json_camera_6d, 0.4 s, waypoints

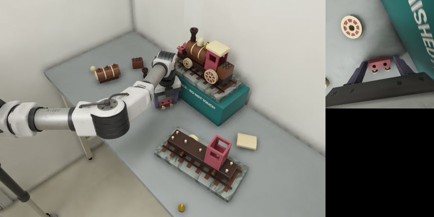R 13 -25 1101, -1 67 74, 94 -26 24, 76. Base. Camera 813, 0 -67 -74
{"arm": {"position": [0.013, -0.025, 1.101], "rotation": [-0.351, -0.696, 0.626, 0.936, -0.256, 0.240], "gripper": 0.076}, "base": [0.000, 0.000, 0.000]}

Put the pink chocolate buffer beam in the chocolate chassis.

{"arm": {"position": [0.013, -0.026, 1.101], "rotation": [-0.357, -0.690, 0.630, 0.934, -0.265, 0.240], "gripper": 0.047}, "base": [-0.001, 0.000, 0.000]}
